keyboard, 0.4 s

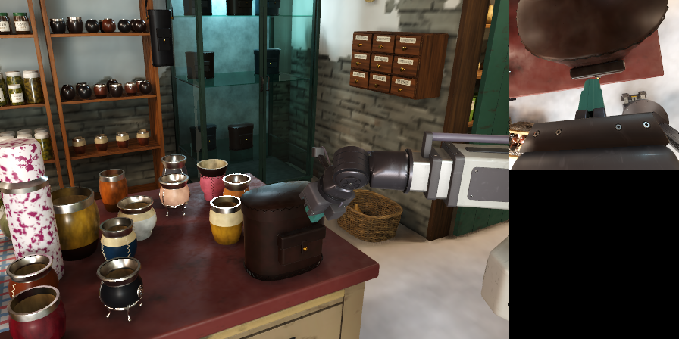R 131 410 848, -28 78 56, 89 0 45, 0. Base. Camera 616, 0 34 94, 100 0 0

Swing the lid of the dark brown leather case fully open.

> f19 i1
